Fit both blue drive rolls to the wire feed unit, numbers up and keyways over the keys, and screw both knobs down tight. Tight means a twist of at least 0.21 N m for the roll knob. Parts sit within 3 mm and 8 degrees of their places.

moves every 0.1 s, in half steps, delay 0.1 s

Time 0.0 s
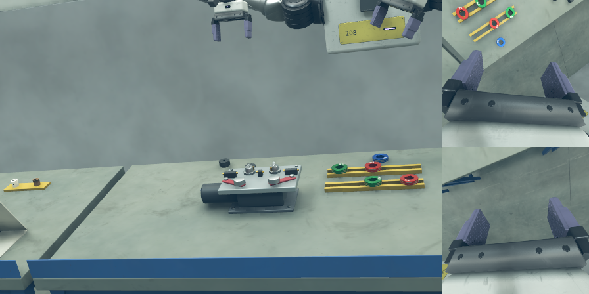C520 R496588720490594469407502536094e478555812 L599584641450586491444475579094e693585647

hold
L512488496
L532468493
L554446489
L569430485
L576420482
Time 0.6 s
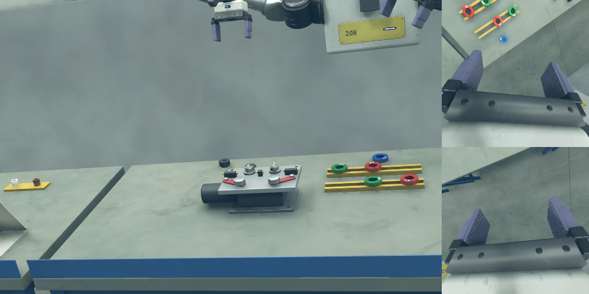C520 R496588720490594469407502536094e478555812 L607576640450586491444475579094e698582648

L579418481
L566434485
L543456491
L521478495
hold
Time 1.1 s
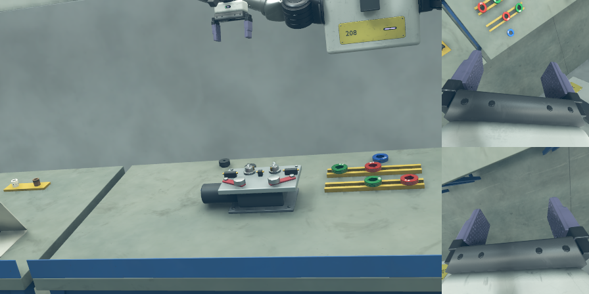C520 R496588720490594469407502536094e478555812 L623560636450586491444475579094e707574652

hold
hold
R499500497
R495502489498500499500
R485502475494498498500e486516485
R477506460489498498500e477528474
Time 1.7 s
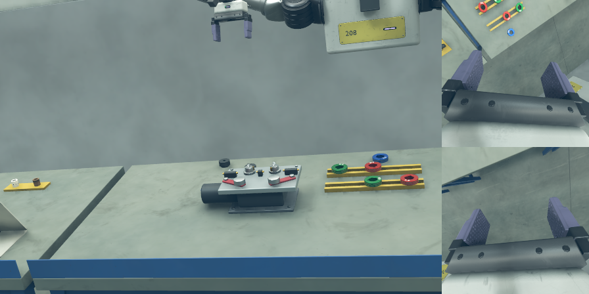C520 R496588720490594469407502536094e478555812 L624559636450586491444475579094e707574652

R471510443488498496500e467538460
R464514426486498495500e460544446
R461520412483496496500e459548436
R460526399483496496500e459554423
R463534392484496499500e461556415
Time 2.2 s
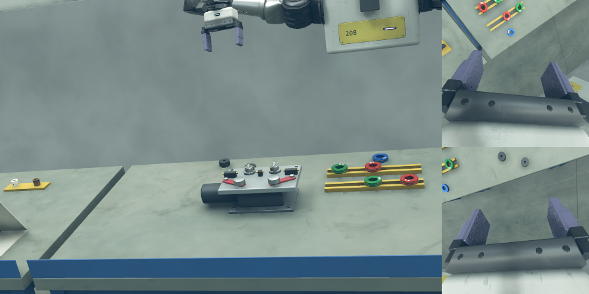C520 R488591703494590457406510533094e469565800 L624559636450586491444475579094e707573652

R467540382484496501500e465556403
R475546378488496504500
R483548377489494505500
R493550381490494508500e487544396
R501548389492494509500e494534403
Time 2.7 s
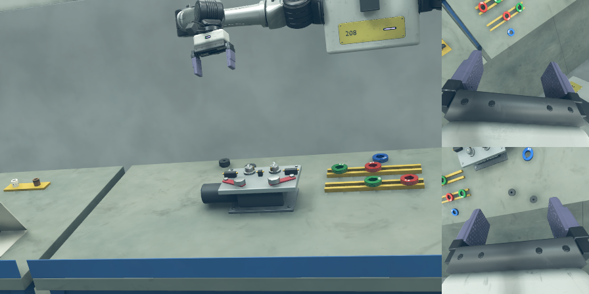C520 R480602672496585447405513527094e461580774 L624559636450586491444475579094e707574652

R507544398493494510500e502528406
R510538412495494511500e505526419
R513530429495494511500e508518432
R513524446496494509500e507512451
R508516464e506508467
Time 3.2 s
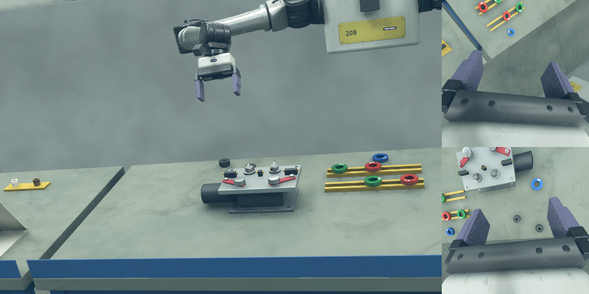C520 R482613647493581442402506521094e462587751 L624559636450586491444475579094e707573652

R503508482
R501502496499500502500
hold
hold
hold
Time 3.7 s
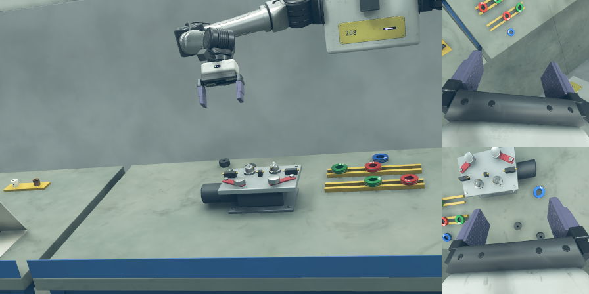C520 R483615642491581441402504520094e462588747 L624559636450586491444475579094e707574652

R524510500500504500462
R552524502500506500500
R579538501502510501500
R592544500502512501500
R598544499500512500500
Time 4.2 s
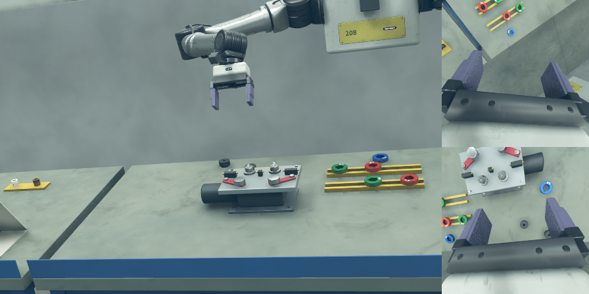C520 R492620643488581442403503524082e463591743 L624560636450586491444475579094e707574652

R599546501500512500500e522528440
R600546503502514501500
R600546503502514501500
R601546502502512501500
R599548501502512501500
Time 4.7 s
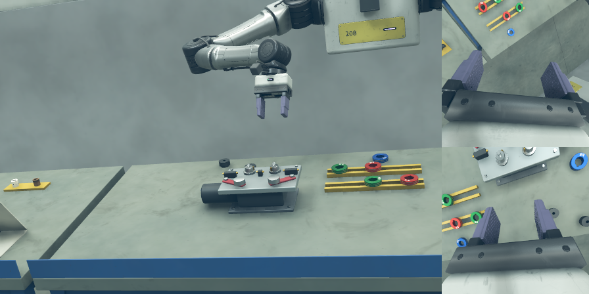C520 R519632643481581444407502536056e470599727 L624559636450586491444475579094e707574652

R599548501502512501500
R601546502500514500500e563542427
R600546503500514500500
R600546503502512501500
R600546503503512499500e576520429
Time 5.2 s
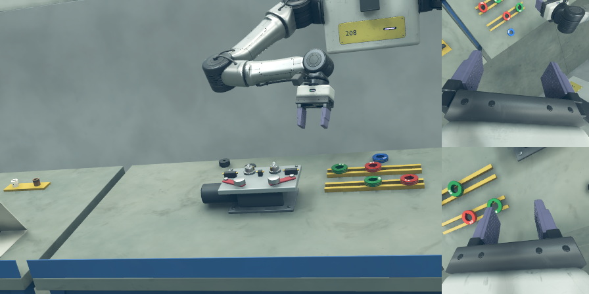C520 R545644644474581448412502547056e486611707 L624559636450586491444475579094e707573652

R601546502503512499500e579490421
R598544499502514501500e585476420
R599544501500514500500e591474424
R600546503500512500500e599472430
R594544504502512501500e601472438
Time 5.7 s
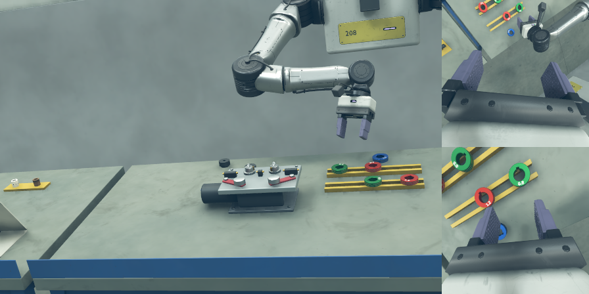C520 R571656644467582452418501557056e508611688 L624559636450586491444475579094e707574652

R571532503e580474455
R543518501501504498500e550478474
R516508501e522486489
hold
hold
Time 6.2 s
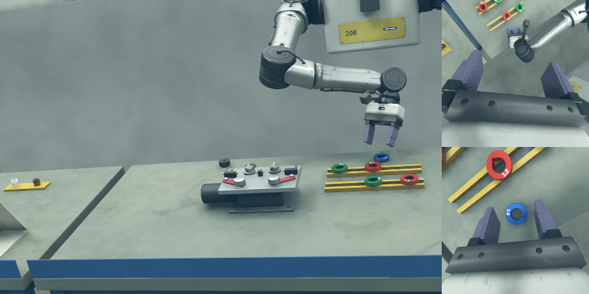C520 R587664645464582455422500562056e526605677 L624559636450586491444475579094e707573652

hold
hold
R518500495500502500500
R536500491
R556500485
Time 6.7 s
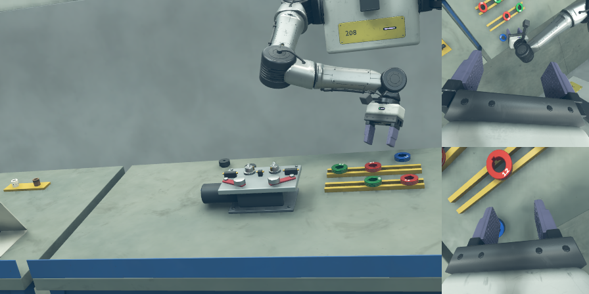C520 R588664644464582455422500563056e527605677 L624560636450586491444475579094e707574652

R560500483
R548500487
R529498493
R512498496
hold
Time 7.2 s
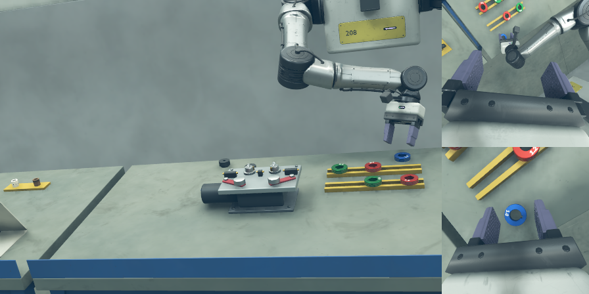C520 R600664641464582455422500563056e539607675 L624559636450586491444475579094e707573652

hold
R500500500500502500500
hold
R500500500500500500500
R500504500
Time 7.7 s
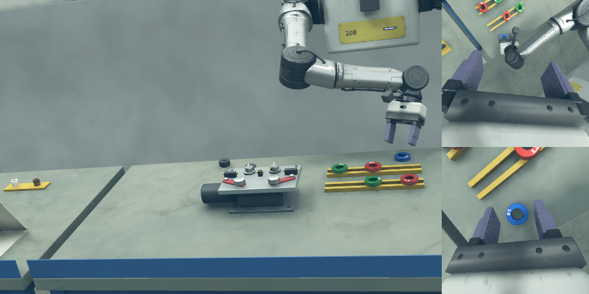C520 R601664641463582456423500564056e540607675 L624559636450586491444475579094e707573652

R498520496500502500500
R496536492500504500500
R497538493500504500500
R498532496
R499524497500502500500
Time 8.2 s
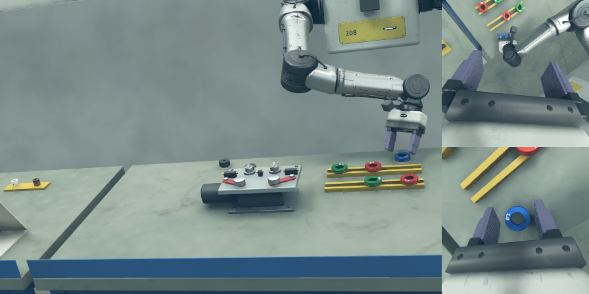C520 R601670640463582457424500565056e541610675 L624559636450586491444475579094e707574652

R498518499500502500495
R500510500
R500506500
hold
R498504499500500500483
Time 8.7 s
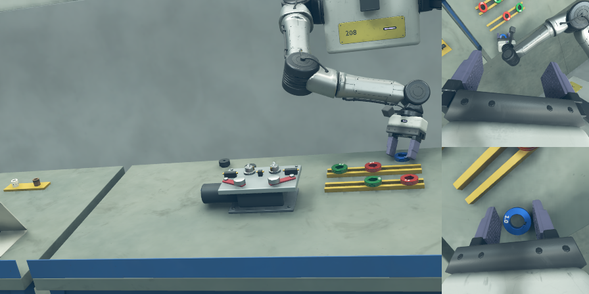C520 R601673639462582457425500566051e542612676 L624559636450586491444475579094e707573652

hold
hold
hold
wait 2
R492480497500496500500
R483456496500492500500
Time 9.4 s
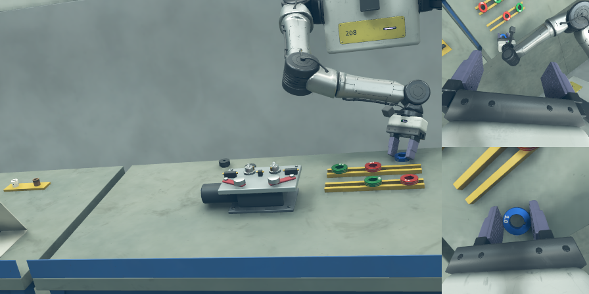C520 R601673639462582457425500566043e542612676 L624560636450586491444475579094e707574652

R466442489500480500500e449450494
R451446483500468500500e428440499
R439458480500462500500
R432470479500462500500
R430478478500462500500
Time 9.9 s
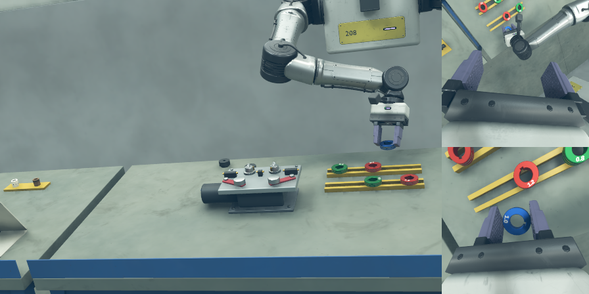C520 R591661636472582450413500549043e527601676 L624559636450586491444475579094e707574652

R428482477500460500500
R427484476500460500500
R425484478500462500500
R427484479500462500500e426464544
R429484480500460500500e433460544
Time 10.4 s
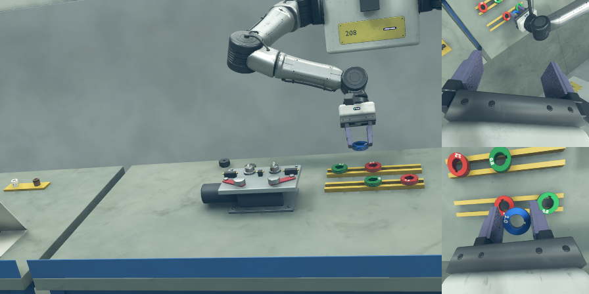C520 R570656630493582443401500511043e504592685 L624559636450586491444475579094e707574652

R429484480500462500500
R426486480500462500500
R426486480500460500500
R426486480500460500500e458460539
R429484480500462500500
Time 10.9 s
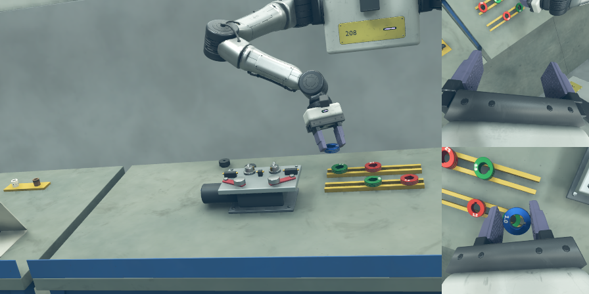C520 R551653624514582444403500475043e488583697 L624559636450586491444475579094e707574652

R429484480500462500500
R430486481502462501500
R434484483500466500500e481490524
R435484482500466500500e476528527
R433486485500464500500
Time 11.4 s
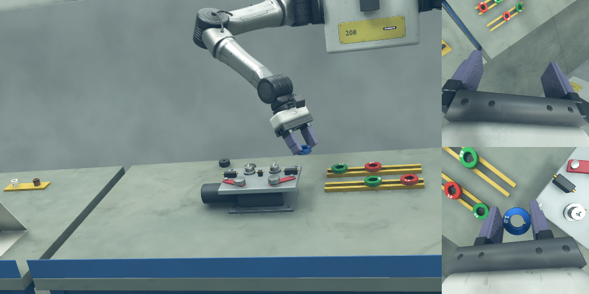C520 R532649619532582452416500445043e482575704 L624560636450586491444475579094e707573652

R431486484500462500500
R429486483499460502500
R428484482499460502500
R426484483500460500500
R440488485500466500500
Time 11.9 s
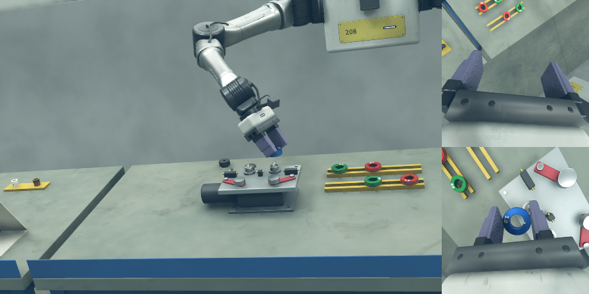C520 R513645615546582466440500420043e478585708 L624560636450586491444475579094e707573652

R461492490498478499500
R483496496500488500500
hold
hold
R498500499
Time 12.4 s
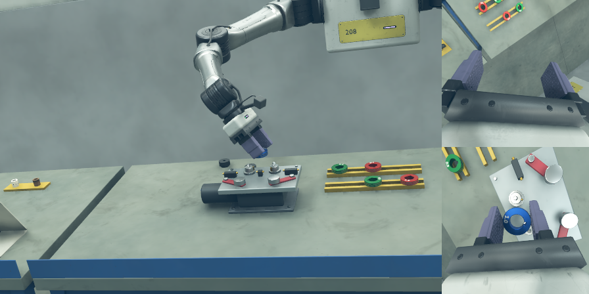C520 R506643613551582473453501412043e481588705 L624559636450586491444475579094e707573652

hold
R500500500
R511500495
R522500489500498500500
R532506481500496500500
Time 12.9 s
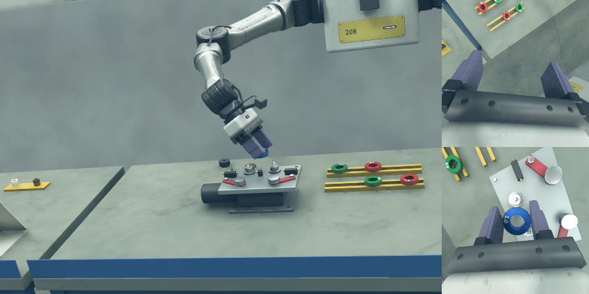C520 R507643613551582473453500412043e481588705 L624560636450586491444475579094e707573652

R538514480499496502500
R531520483499496502500
R518522491
R507522497
R500518500
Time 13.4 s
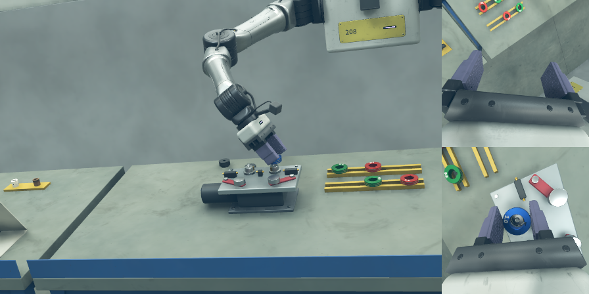C520 R515648609551582475455500410043e486590700 L624559636450586491444475579094e707573652

R498514499
R498514499
R500514500
R500516500
R501514498498500499500
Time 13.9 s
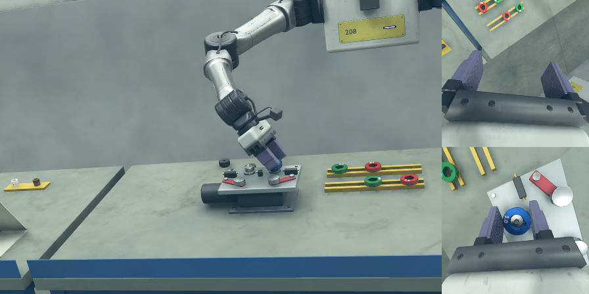C520 R514652609551582475455500411043e487592699 L624560636450586491444475579094e707573652

hold
hold
hold
R500498500500500500510
R501498498500500500509
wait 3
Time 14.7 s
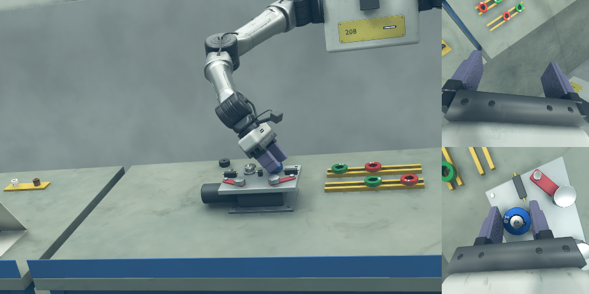C520 R514653609551582474455500411043e487593699 L624560636450586491444475579094e707573652

hold
hold
R493486503500502500500
R484460509500504500504
R459452520498514496500
R429466539496526492500
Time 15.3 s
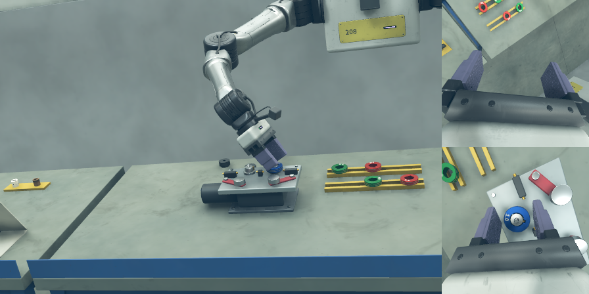C520 R514651609551582474454500411052e485591701 L624559636450586491444475579094e707573652

R409488551494532491500
R402504554494534491500e446496582
R403516552492536490500
R403518552491536492500
R403522552491536492500
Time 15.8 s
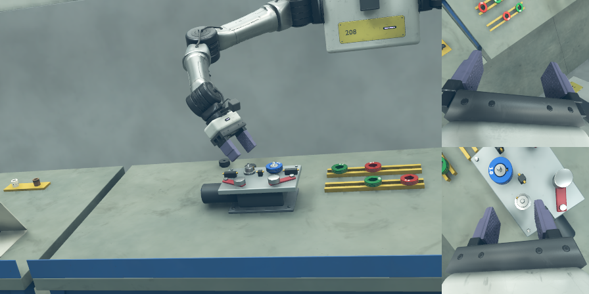C520 R491646621547576455431500428056e471589721 L624560636450586491444475579094e707573652

R403526552491536492500
R409540547492536494500
R421560540491536496500
R447562527491528496500
R474550513495518497500
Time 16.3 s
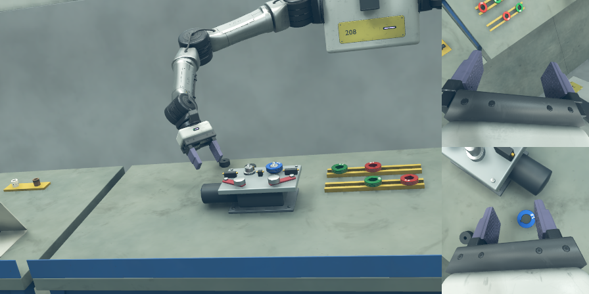C520 R467655634533569436411500454056e465594738 L624559636450586491444475579094e707573652

R491526503498510499500
R498510499
R500502500
hold
R500500500
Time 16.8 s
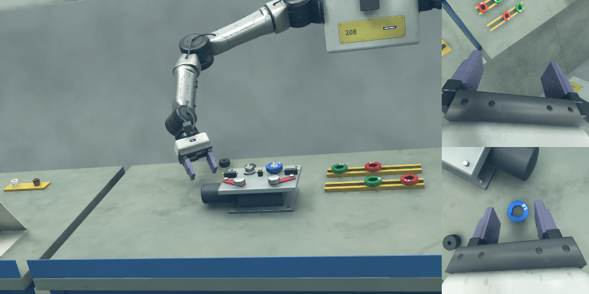C520 R463662636528567431407500462056e465597740 L624559636450586491444475579094e707573652

R503512492
R509530480
R513540475
R509536480
R504526491
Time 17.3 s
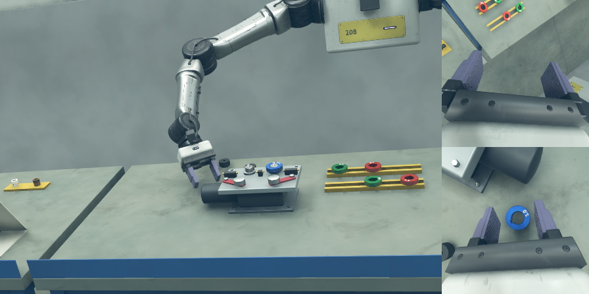C520 R465668632528567432407500462056e467601736 L624559636450586491444475579094e707573652

R501520496499500502495
R499512497
R501508498
hold
hold
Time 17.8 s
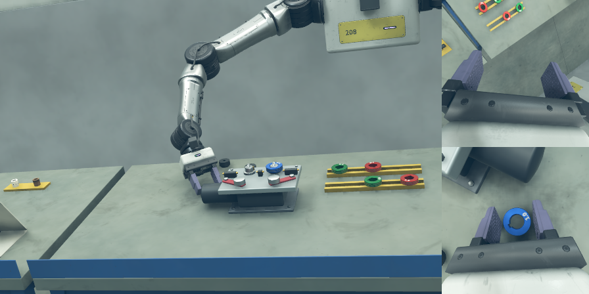C520 R465672631528567431407500462051e469604733 L624559636450586491444475579094e707573652

R500500500500500500483
hold
hold
hold
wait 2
R500474500500502500500e492476504
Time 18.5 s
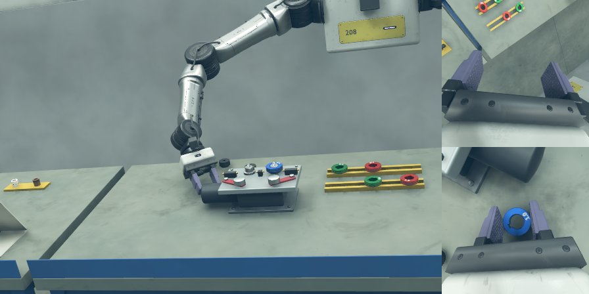C520 R465672631528567431407499462043e469604733 L624559636450586491444475579094e707573652

R500446500500506500500e485454511
R502424497500516500500e481434514
R509420494500526500500
R516432494500526500500
R519458494499518497500
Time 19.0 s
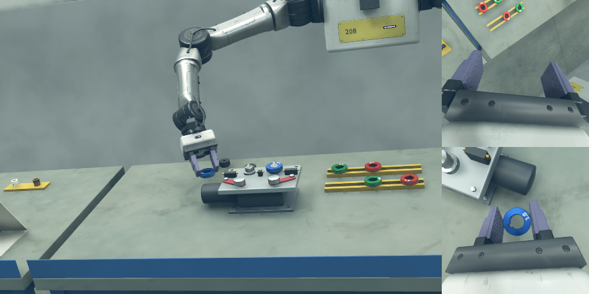C520 R467657630518567428403499475043e465591736 L624560636450586491444475579094e708573652

R519476494501512498500
R521480495500510500500
R519478494500510500500
R518480495501510498500e509450477
R519480494501512498500e508462481
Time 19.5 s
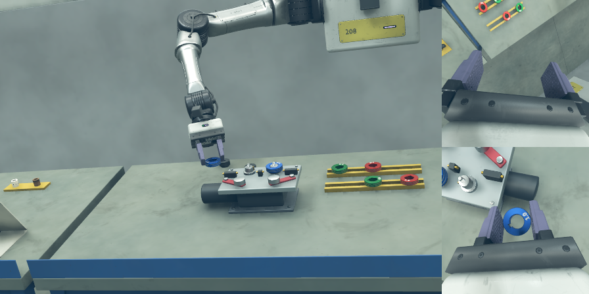C520 R472650629510567426401500486043e466577733 L624559636450586491444475579094e708573652

R531484494501512498500
R541484490500516500500
R544486489500520500500
R546484486499522502500
R561482482499526502500
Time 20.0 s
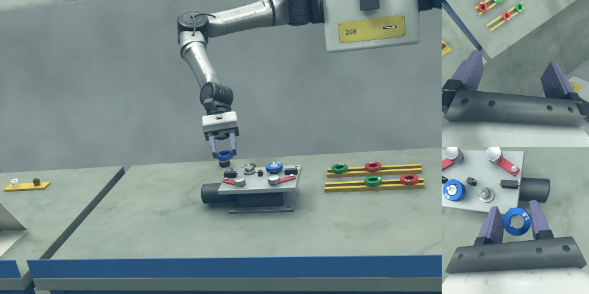C520 R480646627501567426400500498043e466578732 L624560636450586491444475579094e707573652

R578480479498532499500e516516460
R571484481498528499500
R546488486498518499500
R521496495500508500500
hold
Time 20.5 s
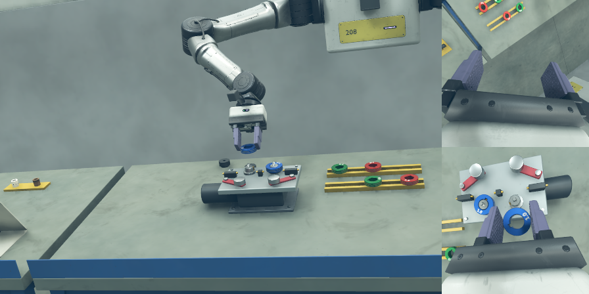C520 R496642622484567427402500521043e469582724 L624559636450586491444475579094e707573652

hold
hold
R494502484500504500500
R491504467500508500500
R489510453500510500500
R490516452500510500500
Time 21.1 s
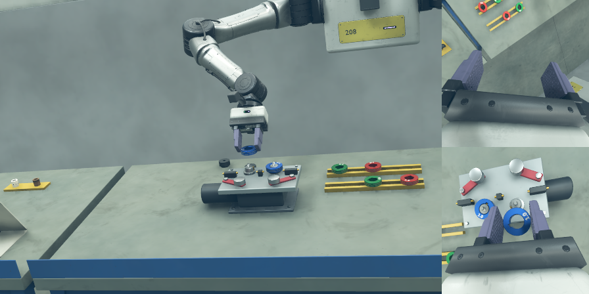C520 R496643619482567428403500524043e471583721 L624560636450586491444475579094e707573652

R492522465500508500500
R497524483
R498522496
R498518499e505506493
R500514500e503502495
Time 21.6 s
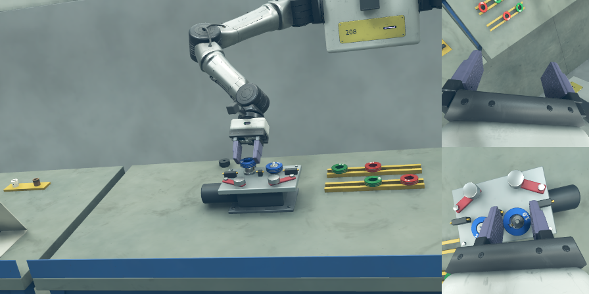C520 R494648611478567429404500530043e475587714 L624559636450586491444475579094e707573652

R500514500e502504497
R499516502
R499512502
R500506500
hold
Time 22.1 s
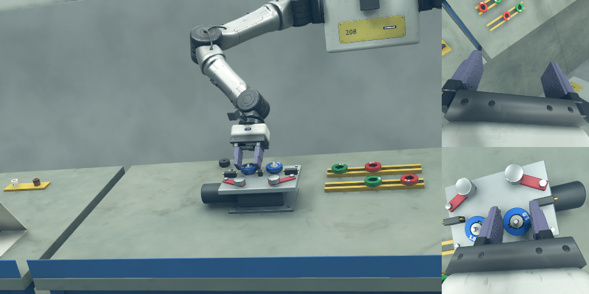C520 R494652611478567429404500529043e475588713 L624560636450586491444475579094e707573652

hold
R500502500500500500510
hold
hold
hold
hold
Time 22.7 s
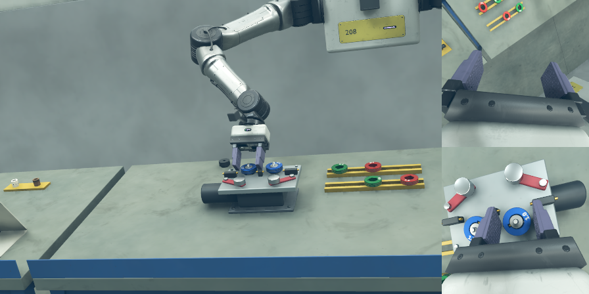C520 R494652611478567429404500530053e475588713 L624560636450586491444475579094e707573652

hold
R499486502
R499462504503500499500
R492456526513498499492
R483472559526494498500e477452537 Le500502500
R474500587534490497500e470460550
